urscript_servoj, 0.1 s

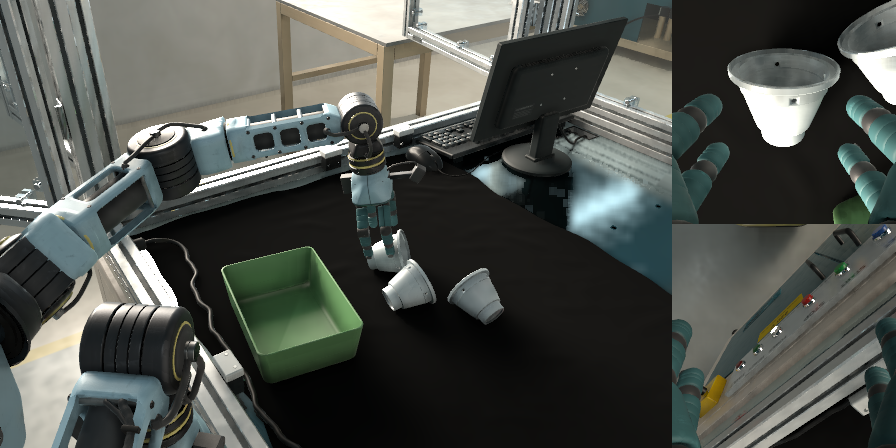R joints 92 6 -69 100 96 -110 6, 344 50 120, 0 0 -100, 0 100 0, 112, tips 19 -66 131, 19 66 131, -19 66 131, -19 -66 131. L joints -49 101 55 62 -83 87 -105, 457 633 74, 19 2 -98, 7 -100 0, 78, tips 19 47 131, 19 -47 131, -19 -47 131, -19 47 131. Torso joints 525. Camera 559 -249 673, -17 82 -55, 98 20 0
servoj([1.6115, 0.1025, -1.2096, 1.7525, 1.6817, -1.9217, 0.1047]) # right
rq_move(0) # right
set_thumb([0.019, -0.066, 0.131]) # right
set_index([0.019, 0.066, 0.131]) # right
set_middle([-0.019, 0.066, 0.131]) # right
set_ring([-0.019, -0.066, 0.131]) # right
servoj([-0.8596, 1.7613, 0.9587, 1.0774, -1.4555, 1.5150, -1.8373]) # left
rq_move(78) # left
set_thumb([0.019, 0.047, 0.131]) # left
set_index([0.019, -0.047, 0.131]) # left
set_middle([-0.019, -0.047, 0.131]) # left
set_ring([-0.019, 0.047, 0.131]) # left
set_torso([0.525])

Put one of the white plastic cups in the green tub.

servoj([1.6127, 0.1024, -1.2083, 1.7519, 1.6830, -1.9229, 0.1048]) # right
servoj([-0.8752, 1.7823, 0.8487, 1.0640, -1.3821, 1.4077, -1.8483]) # left
rq_move(77) # left
set_torso([0.524])
